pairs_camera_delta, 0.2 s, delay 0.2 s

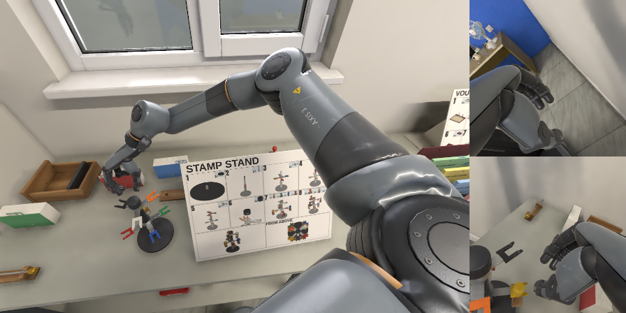R -308 91 562, 6 89 45, -99 12 -11, 26, tips 17 25 124, 25 68 125, 6 68 125, -13 40 66. L -549 265 249, 0 70 72, -8 -71 70, 42, tips 16 -18 123, 26 -76 124, 6 -76 124, -13 -40 67. Base. Camera 626, 0 -70 -72

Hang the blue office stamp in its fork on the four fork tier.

R: position x=-3 y=-5 z=-3 rotation rx=+0.7 ry=-1.2 rz=-0.6 grip=+2 thumb thumb_x=+0 thumb_y=-2 thumb_z=+0 index index_x=+0 index_y=+2 index_z=+0 middle middle_x=+0 middle_y=+3 middle_z=+0 ring ring_x=+0 ring_y=+0 ring_z=+0 | L: position x=+0 y=+0 z=+0 grip=-1 thumb thumb_x=+0 thumb_y=+0 thumb_z=+0 index index_x=+0 index_y=-1 index_z=+0 middle middle_x=+0 middle_y=+0 middle_z=+0 ring ring_x=+0 ring_y=+0 ring_z=+0 | base forward=+0 left=+0 turn_left=+0.0
